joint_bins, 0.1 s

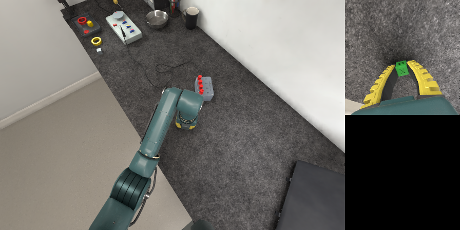R joints -31 -11 70 49 0 -108 -14, 381 159 13, 0 -1 -100, 70 -71 0, 23. Torso joints 188. Base. Camera 232 46 609, 21 30 -93, 82 -57 0

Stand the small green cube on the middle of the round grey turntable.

128 128 130 129 128 125 128 48 128 128 128 128
